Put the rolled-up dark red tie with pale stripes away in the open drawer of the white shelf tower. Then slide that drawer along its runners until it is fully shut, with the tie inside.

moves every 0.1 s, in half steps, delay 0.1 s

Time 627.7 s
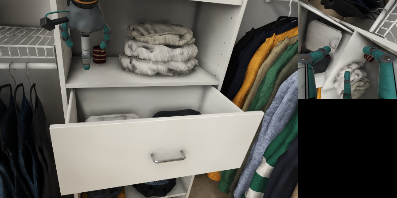C528 R462540388485586548480449584085t500445646i542524646m458524646e431477290

R526560574546504513500t500501500i505503500m495503500
R521560587545504512500
R513554605541504511500
R503544618533504508500
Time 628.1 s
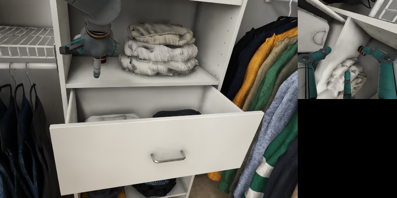C528 R465550402480570569486428568090t500446646i545526646m455526646e436480295

R490530626524504505500
R478516630514502503500
R471506632
R465500634506500500500
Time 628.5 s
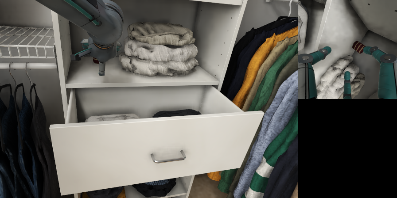C528 R463555423479560577490420560091t500446646i546527646m454527646e441487308

R464498632504500500500
R464498627
R467498612
R474498588
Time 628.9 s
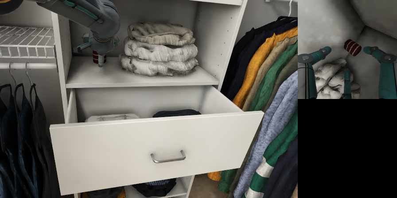C528 R458555445479559578490420559091t500446646i546527646m454527646e442497324

R480496559
hold
hold
hold
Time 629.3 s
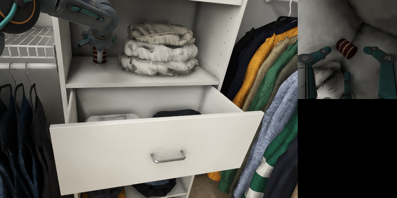C528 R455555455479559578490419558091t500446646i546527646m454527646e441505332

hold
hold
hold
R501496498
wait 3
R495500513t500501500i498499500m502499500
R491504531t500507500i492495500m508495500
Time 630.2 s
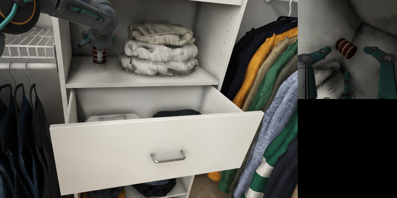C528 R455555455479559578490419558091t500446646i546527646m454527646e441505333

R483512551498500499500t500501500i499499500m501499500
R482518561496500499500t500508499i491495499m509495499
R483518551490498498500t500499500i502502500m498502500
R491518531486500497500
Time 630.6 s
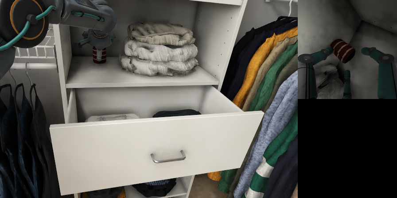C528 R452557464479560577489420560077t500452646i540523646m460523646e441512339

R495514513484500496500
R499512502483500494500
R501512498483500494500
R501510496484502496500
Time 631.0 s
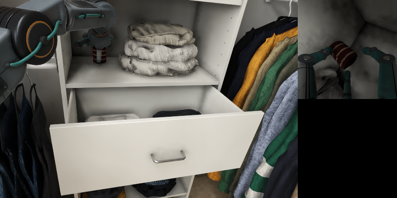C528 R451560466480568571487427567085t500449647i544526646m456526646e441523346

R501506496
hold
hold
hold
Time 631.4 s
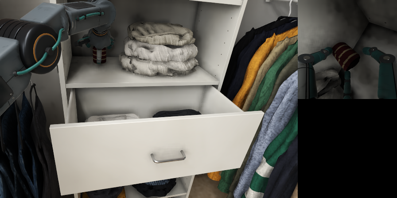C528 R452562466482572567487431571085t500449647i544526646m456526646e441529349

hold
Rt500512500i490494500m510494500
hold
Rt500512500i490494500m510494500
Rt500512500i497498500m496502500
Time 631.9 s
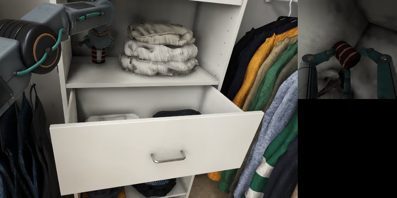C528 R452562466482572567487431571068t500460647i537521647m463522647e441529349

Rt500501500m502499500
Rt500503498i492495498m510494498
Rt500504498i486492497m518490496
Rt500509497i486492496m516491496
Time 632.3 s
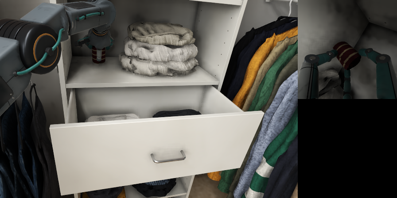C528 R452562466482572567487431571062t500464646i535519646m464520647e441529349

R500494496504498501500
R500490494508498501500i487495497m513493497
R503482486516500504500
R506474479525500507500
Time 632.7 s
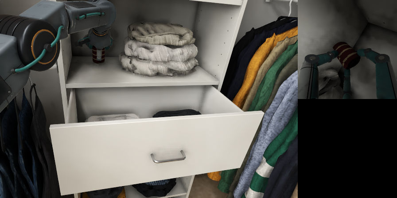C528 R452561466481569570487428568056t500467645i533517646m466518646e441524347

R515472452527500508500t500505499
R530478417519502505500
R542486387510502502500m512495497
R548494371
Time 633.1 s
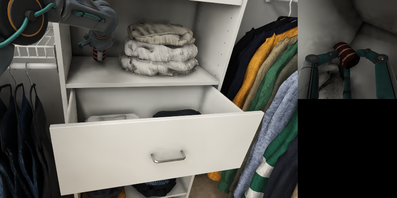C528 R455557458479560577490420559055t500467645i532516646m467518646e441511337

R550498365
R550500365
R550500365497496501500
R552498366498490499500
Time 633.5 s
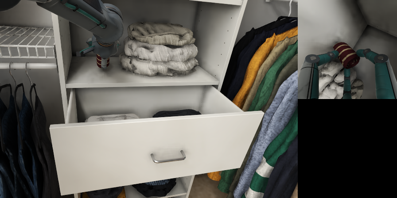C528 R463557436479559578490419558054t500467645i531516646m468518646e443496321

R552498376494480498500m510495497
R551498395492470497500
R549498420489460496500
R544498439488454493500
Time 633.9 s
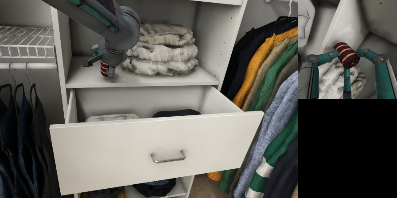C528 R472557416472561574482421558054t500467645i531516646m468518646e447489310

R540498451488452493500
R537500456488452493500
R539500459488452493500
R537502463488452493500i491496497m510494497
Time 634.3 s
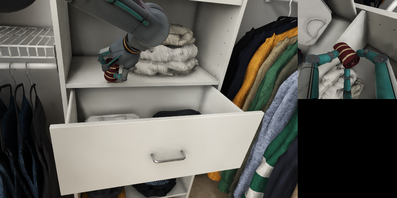C528 R478556408456567560463425555054t500467645i531516646m468518646e455494311

R534510466489452494500
R529524468491452497500
R522542474494452498500i492497498
R517562478496450499500t500506498m510495497
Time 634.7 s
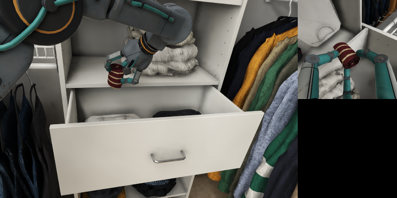C528 R483559402444571543446430547053t500467645i530516645m468517646e464503316

R513576483498450499500
R509586486498450499500
R507590488500452500500i492496498
R506594489500452500500
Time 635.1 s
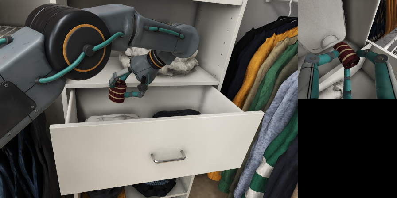C528 R485572399435572524434431530053t500467645i530516645m468517646e472517324

R506596489500456500500
R505600491500466500500
R503592492500478500500i492496498
R500578496
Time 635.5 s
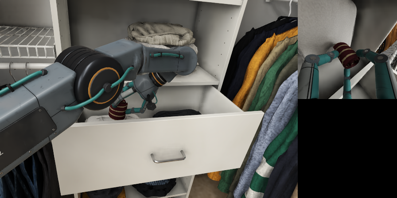C528 R486589397431572508429431514053t500467645i531516645m468517646e477535332

R499554497
R499530497500498500500
Rm509494497
R499500497
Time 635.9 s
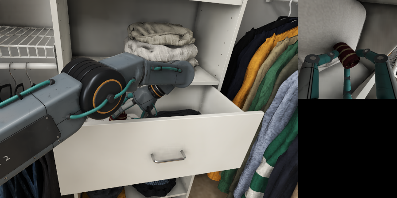C528 R486598397431572506429431512053t500467645i531516645m468517646e478542334

hold
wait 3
R499502497
R499506497i493496498
R499510497
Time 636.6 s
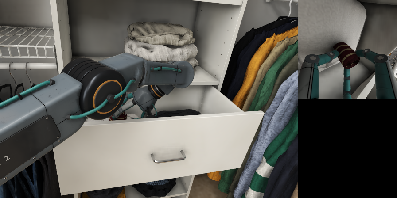C528 R486598397431572506429431512053t500467645i531516645m468516646e478542334

R499512497
R499514497
R499496497t500505499i492495498
hold
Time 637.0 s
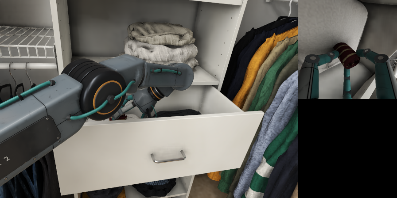C528 R486600397431572506429431512053t500468645i531516646m468516645e478542334

Rm509496498
Rm508497498
hold
hold
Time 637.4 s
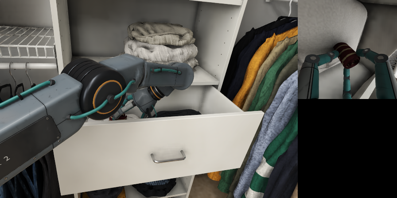C528 R486599397431572506429431512053t500467645i532515646m469516645e478542334

Ri492496498
Rt500502499i496498499m503499499
Rt500499500i501500500m499500500
Rt500497500i502501500m498501500
Rt500495500i504502500m497502500
Rt500485501i511508501m489508501
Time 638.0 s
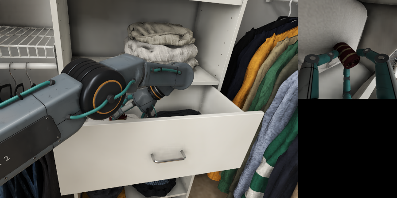C528 R486599397431572506429431512056t500466645i533516646m467516645e478542334

R500498500t500476501i520514500m480514500
Rt500480501i516512501m484511501
Ri509507500
R499498497t500496500
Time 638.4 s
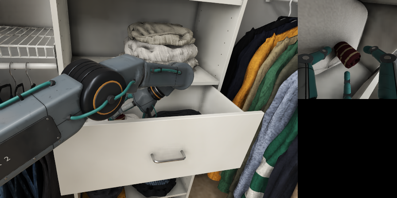C528 R486599397431572506429431512098t500444647i550528647m450528646e478542334

hold
hold
hold
R499482497
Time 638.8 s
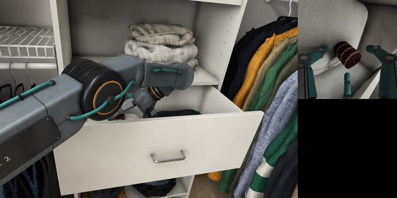C528 R486599397431572506429431512104t500440647i552530647m448530647e478542334

R499460497
R499426497500502500500m500501500
R500398496499506497500
R500376494495514496500
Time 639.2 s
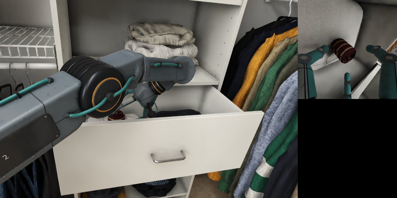C528 R486592397431572506429431512104t500440647i552530647m448530647e478541334

R500364487492524493500
R502362482490532492500
R508364473488538491500
R519386460486542491500
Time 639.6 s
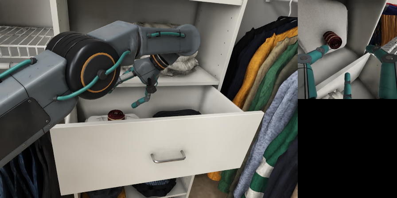C528 R487570395435575512429435525104t500440647i552530647m448530647e475529330

R532412448484544490500
R546442432485546488500
R558468419485546488500
R566484409485546488500
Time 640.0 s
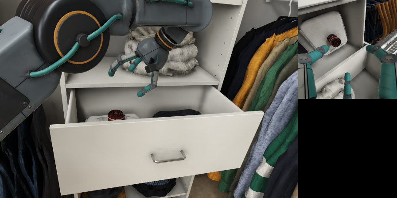C528 R494556385446581522436443551104t500440647i552530647m448530647e471509317

R569494406485544488500
R571496405485544488500
R571498405485544488500
R571496405485546488500
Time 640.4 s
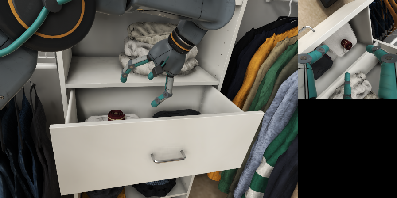C528 R505556372456586527447451569104t500440647i552530647m448530647e471502308

R571496407486546486500
R571500407486544486500
R573506407483544487500
R568536419484540490500
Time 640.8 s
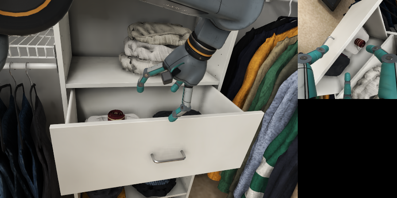C528 R518556356470591530464460584104t500440647i552530647m448530647e469496298

R560570437488534491500
R544604461492522493500
R532624484
R522634499
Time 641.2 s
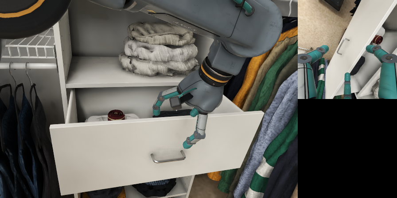C528 R528568347479594529478467592104t500440647i552530647m448530647e471495293

R516636508
R506614525
R495582547
R484546571
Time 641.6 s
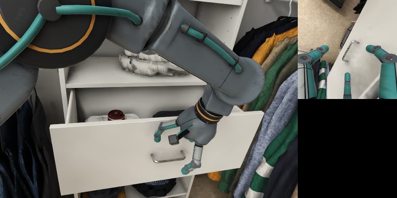C528 R530590349480594528479468592105t500440647i552530647m448530647e478501296

R478520590
R471504607
R466500622
R464500632i499504500m499505500
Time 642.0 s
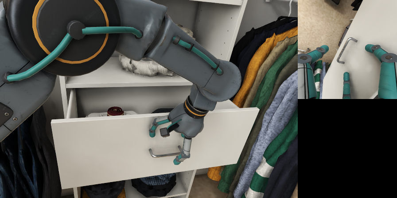C528 R526594367480594528479468592102t500440647i553527647m448527647e478508307

R464498634m499506500
R463498629i499504500
R464498625i500504500m498506499
R467496613i500504500m498506499
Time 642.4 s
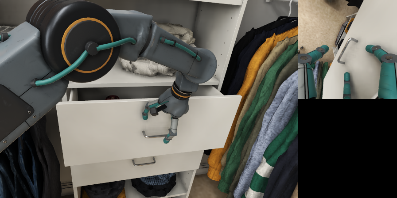C528 R521594386481594528479469593103t500440647i552529647m448528647e477514316

R471496602
R475496585m498505499
R479496569
R485496552m499504500
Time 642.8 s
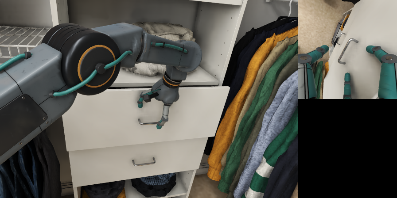C528 R517594402480594527479469593105t500440647i552531647m447531646e476525327

R487496540i501501499
R491498529
R494498521
R494498517i501500500
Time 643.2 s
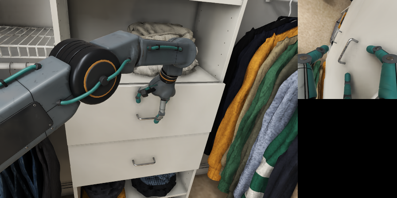C528 R515594409481594528479468592105t500440647i552532646m447531646e475532332

R495498513m499503500
R495498509
R496498505500500500500
R497500503
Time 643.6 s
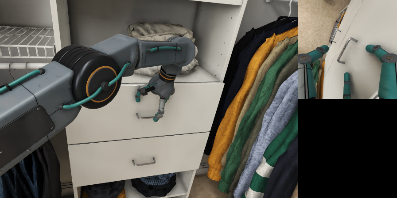C528 R514594411481594528479468592103t500440647i553528646m448528647e475535333

Rm498507499
Ri500505500m498508499
hold
R499498497t500492500i506510500m491513499
R502494482t500480500i519517499m478521497
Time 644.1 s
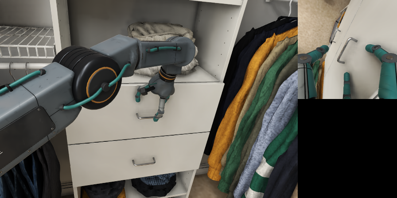C528 R514594411481594528479468592103t500439647i553528646m448528647e475536334

R509488459t500480500i523520497m474523495
R516476429i522519494m475522492
R521470408t500495500i513513494m485516492
R527468391t500499500i500499500m498501499
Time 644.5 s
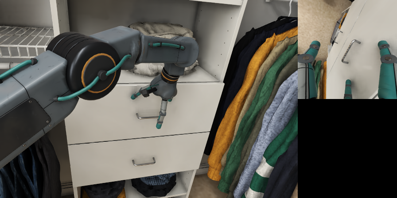C528 R516592405481594528479468592142t500418647i578548643m421550642e475529330

R526468395i493493504m508491505
R521474414t500501500i493492504m509489506
R515480437i496495501m506493503
R507488464
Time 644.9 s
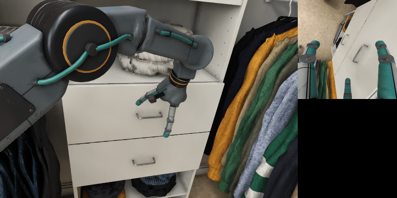C528 R521587388481594529479468592142t500418647i571541647m428542647e475514317

R502494482
hold
hold
hold
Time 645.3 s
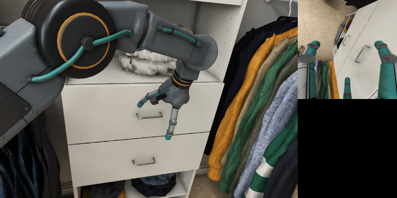C528 R521587385481594528479468592142t500418647i571541647m429541647e475513316

hold
R499498497
hold
hold
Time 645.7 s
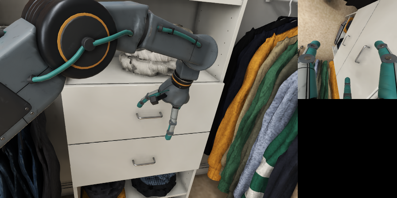C528 R521587385481594528479468592142t500418647i571541647m429541647e475513316

hold
hold
hold
hold
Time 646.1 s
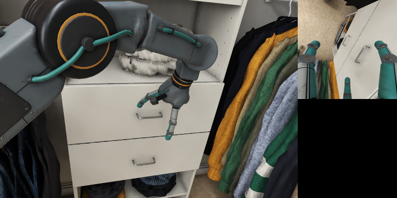C528 R521587385481594528479468592142t500418647i571541647m429541647e475513316

done
